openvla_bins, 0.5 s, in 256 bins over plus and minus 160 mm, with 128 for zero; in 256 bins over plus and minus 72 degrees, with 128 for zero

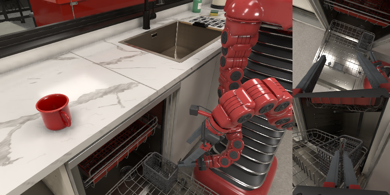R 187 371 1157, -97 15 17, 6 -55 83, 9. L 145 179 706, -42 66 62, 25 -58 78, 80. Camera 1375, 0 -82 -57

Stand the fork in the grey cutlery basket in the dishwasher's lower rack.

128 128 128 128 128 128 79 128 128 128 128 128 128 255
